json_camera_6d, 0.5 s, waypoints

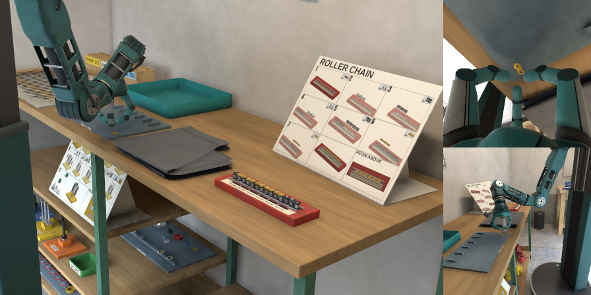R -324 -68 1718, -3 94 33, 91 16 -38, 26, tips 0 -21 137, 18 11 136, -18 11 137. Base. Camera 551, 3 -94 -33
{"arm": {"position": [-0.324, -0.068, 1.718], "rotation": [0.408, -0.293, 0.865, 0.913, 0.160, -0.376], "gripper": 0.026, "thumb": [0.000, -0.021, 0.137], "index": [0.018, 0.011, 0.136], "middle": [-0.018, 0.011, 0.137]}, "base": [0.000, 0.000, 0.000]}

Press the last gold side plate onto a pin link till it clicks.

{"arm": {"position": [-0.324, -0.045, 1.727], "rotation": [0.409, -0.293, 0.865, 0.912, 0.160, -0.377], "gripper": 0.026, "thumb": [0.000, -0.021, 0.137], "index": [0.019, 0.010, 0.136], "middle": [-0.019, 0.010, 0.137]}, "base": [0.000, 0.000, 0.000]}
